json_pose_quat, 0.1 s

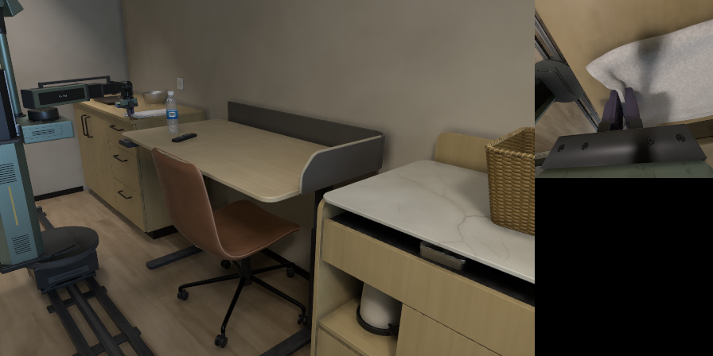R 598 219 441, 8 0 -100, 100 -3 8, 8. Base. Camera -420 -2339 915, 61 72 -33, 76 -65 0
{"arm": {"position": [0.598, 0.219, 0.441], "rotation": [0.029, 0.716, 0.697, 0.030], "gripper": 0.008}, "base": [0.000, 0.000, 0.000]}

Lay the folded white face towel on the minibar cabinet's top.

{"arm": {"position": [0.603, 0.219, 0.440], "rotation": [0.049, 0.710, 0.701, 0.050], "gripper": 0.006}}
